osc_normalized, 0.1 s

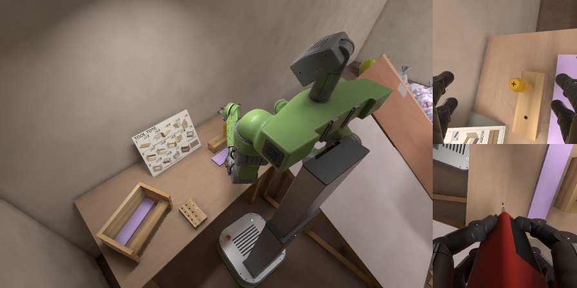R 314 -212 284, 20 -2 -98, 91 37 18, 18, tips 21 -16 144, 18 18 146, -18 16 145, -18 -16 145. L 587 -122 276, 57 -35 -74, -82 -30 -49, 122, tips 19 69 147, 18 -69 147, -18 -69 147, -18 69 147. Base. Camera -221 566 1158, 54 -41 -74, -57 -82 3

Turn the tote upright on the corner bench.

[0.001, 0.008, 0.001, 0.000, 0.000, 0.000, 0.95, 0.000, 0.000, 0.000, 0.000, 0.000, 0.000, 0.000, 0.000, 0.000, 0.000, 0.000, 0.000, 0.001, 0.007, 0.000, 0.000, 0.000, 0.000, -0.93, 0.000, 0.000, 0.000, 0.000, 0.000, 0.000, 0.000, 0.000, 0.000, 0.000, 0.000, 0.000, 0.000, 0.002, 0.001]
